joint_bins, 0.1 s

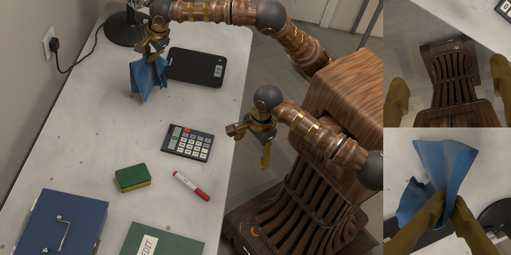R joints 141 2 -46 75 19 -65 -51, 475 -523 919, 3 -23 -97, 13 -96 23, 3. L joints 120 1 86 74 119 95 -106, 425 -61 920, 0 0 -100, 0 -100 0, 100. Torso joints 165. Camera 1096 444 1965, -42 -48 -77, -82 56 10

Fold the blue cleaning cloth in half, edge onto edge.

124 135 125 119 127 129 126 0 128 128 128 128 128 128 128 255 128
